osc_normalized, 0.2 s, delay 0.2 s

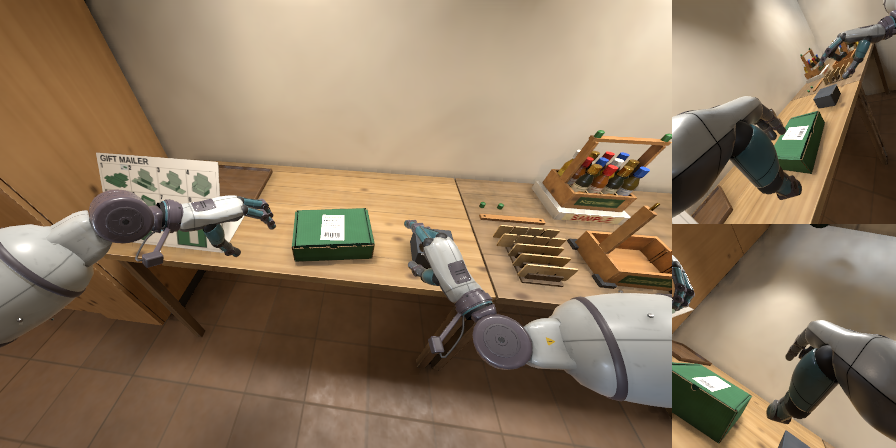R 558 -231 992, 83 17 -54, 53 10 84, 58, tips 21 5 153, 21 111 155, 8 54 93. L 626 157 995, 19 -32 -93, -48 79 -37, 87, tips 21 -4 154, 30 -112 155, 6 -111 154. Base. Head -6 45. Camera 192 -8 1454, 70 -7 -71, -10 -99 0

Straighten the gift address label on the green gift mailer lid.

done
